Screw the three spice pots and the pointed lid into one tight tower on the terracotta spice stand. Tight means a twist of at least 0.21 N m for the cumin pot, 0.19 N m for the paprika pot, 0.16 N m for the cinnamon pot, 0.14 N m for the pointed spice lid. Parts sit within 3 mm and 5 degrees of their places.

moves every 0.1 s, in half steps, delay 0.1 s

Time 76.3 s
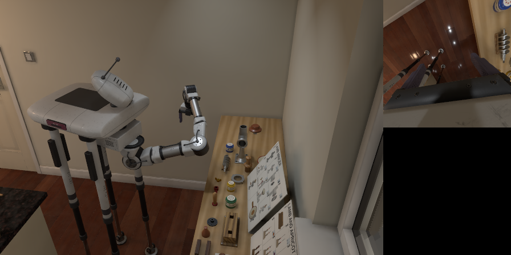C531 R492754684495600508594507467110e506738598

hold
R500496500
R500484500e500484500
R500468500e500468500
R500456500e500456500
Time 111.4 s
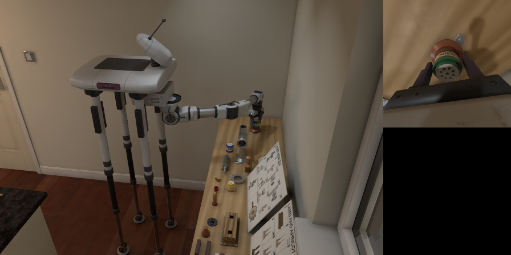C531 R609802756500600500562500579070e556734683

R500500500500380500500
R502500501500380500500
R502500501501380498500
R500500500499380497500
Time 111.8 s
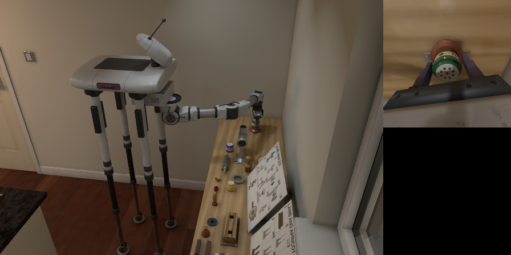C531 R610801756500600501478499597070e556734683

R500500500498388499500
R500500500500430500500
R500500500500474500500
hold
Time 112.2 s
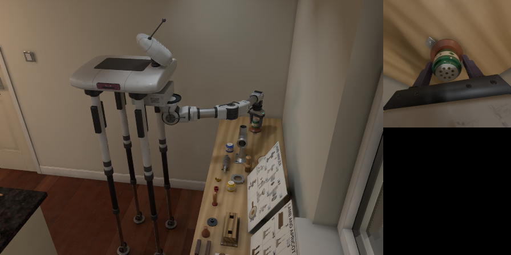C531 R610802756500600500431500572070e556734683

hold
R500500500500500500483
hold
hold
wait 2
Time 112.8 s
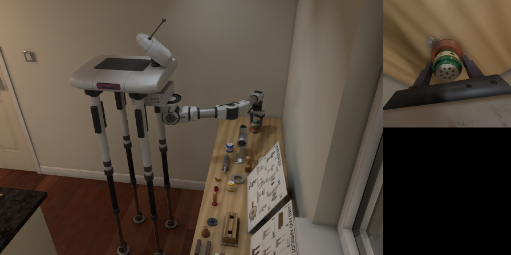C531 R610802756500600500431500572058e556734683

hold
R500500500500508500500
R500500500500546500495
R500500500500586500500
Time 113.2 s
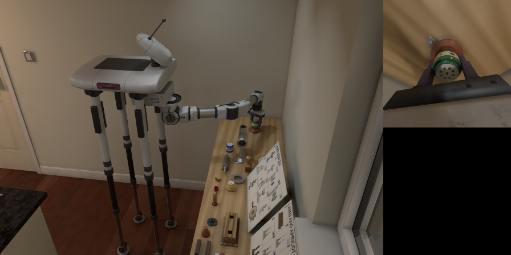C531 R610802756500600500432500573058e556734683

R500500500500606500500
R500500500502610501500
R500500500502610501500
R500500500502608501500
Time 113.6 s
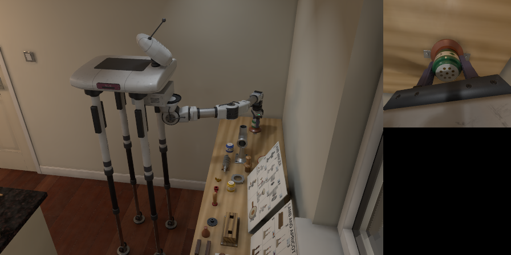C531 R610802756501600500497500600058e556734683

R500500500502608501500
R499500502502610501500
R499500502502610501500
R499500502504610501500e500510496
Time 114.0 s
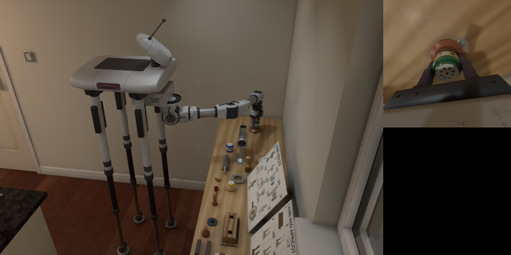C531 R610802756500600499577500564058e556733683

R500500500504610501500
R500500500502610501500
R500500500502610501500
R499500502502610501500
